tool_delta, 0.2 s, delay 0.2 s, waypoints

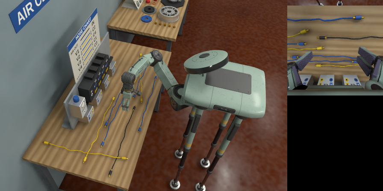R -42 1388 1097, 0 100 0, -27 0 -96, 120. Base. Camera 1528, 3 76 64, 100 -4 0

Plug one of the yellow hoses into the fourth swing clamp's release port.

R500500499500500500501 B502493496
